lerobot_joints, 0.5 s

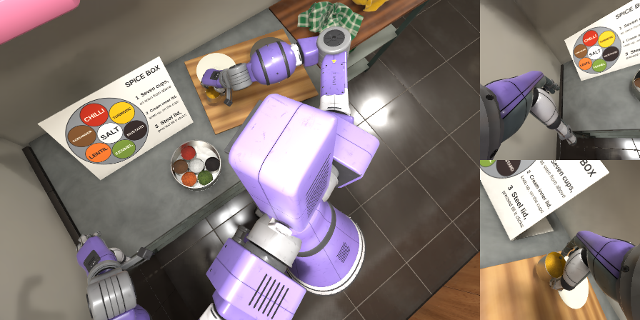R joints 116 70 -106 118 -136 56 -125, 509 -287 101, 2 -15 -99, 99 12 0, 31, tips 15 15 124, 16 79 125, 6 44 63, -10 43 56. L joints 48 83 15 134 84 -93 42, 391 317 325, 0 0 -100, -100 0 0, 96, tips 15 12 123, 21 -106 124, 4 -106 125, -13 -107 122. Torso joints 408. Base. Camera 180 131 1060, 9 -24 -97, -84 -54 5
{"right_j1.pos": 115.7, "right_j2.pos": 70.2, "right_j3.pos": -105.8, "right_j4.pos": 118.3, "right_j5.pos": -136.1, "right_j6.pos": 56.0, "right_j7.pos": -124.6, "right_grip.pos": 32, "right_thumb_x.pos": 14.6, "right_thumb_y.pos": 15.5, "right_thumb_z.pos": 124.2, "right_index_x.pos": 15.5, "right_index_y.pos": 79.0, "right_index_z.pos": 125.3, "right_middle_x.pos": 6.2, "right_middle_y.pos": 44.2, "right_middle_z.pos": 63.0, "right_ring_x.pos": -10.2, "right_ring_y.pos": 42.7, "right_ring_z.pos": 56.0, "left_j1.pos": 48.0, "left_j2.pos": 83.1, "left_j3.pos": 14.6, "left_j4.pos": 134.1, "left_j5.pos": 83.5, "left_j6.pos": -92.8, "left_j7.pos": 42.0, "left_grip.pos": 100, "left_thumb_x.pos": 15.0, "left_thumb_y.pos": 12.0, "left_thumb_z.pos": 123.1, "left_index_x.pos": 21.1, "left_index_y.pos": -105.7, "left_index_z.pos": 124.2, "left_middle_x.pos": 4.0, "left_middle_y.pos": -106.2, "left_middle_z.pos": 125.3, "left_ring_x.pos": -12.6, "left_ring_y.pos": -106.9, "left_ring_z.pos": 121.5, "t1.pos": 407.9, "forward.pos": 0.0, "left.pos": 0.0, "turn_left.pos": 0.0}

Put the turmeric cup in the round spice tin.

{"right_j1.pos": 119.7, "right_j2.pos": 67.1, "right_j3.pos": -104.5, "right_j4.pos": 126.8, "right_j5.pos": -134.4, "right_j6.pos": 66.2, "right_j7.pos": -118.3, "right_grip.pos": 17, "right_thumb_x.pos": 15.2, "right_thumb_y.pos": 25.7, "right_thumb_z.pos": 123.0, "right_index_x.pos": 15.8, "right_index_y.pos": 69.4, "right_index_z.pos": 124.3, "right_middle_x.pos": 6.1, "right_middle_y.pos": 44.2, "right_middle_z.pos": 63.0, "right_ring_x.pos": -10.2, "right_ring_y.pos": 42.3, "right_ring_z.pos": 56.2, "left_j1.pos": 47.6, "left_j2.pos": 82.6, "left_j3.pos": 14.7, "left_j4.pos": 134.2, "left_j5.pos": 83.1, "left_j6.pos": -93.0, "left_j7.pos": 42.0, "left_grip.pos": 100, "left_thumb_x.pos": 15.0, "left_thumb_y.pos": 12.0, "left_thumb_z.pos": 123.1, "left_index_x.pos": 21.1, "left_index_y.pos": -105.7, "left_index_z.pos": 124.2, "left_middle_x.pos": 4.0, "left_middle_y.pos": -106.2, "left_middle_z.pos": 125.3, "left_ring_x.pos": -12.6, "left_ring_y.pos": -106.9, "left_ring_z.pos": 121.5, "t1.pos": 409.7, "forward.pos": -0.1, "left.pos": 0.0, "turn_left.pos": 0.0}
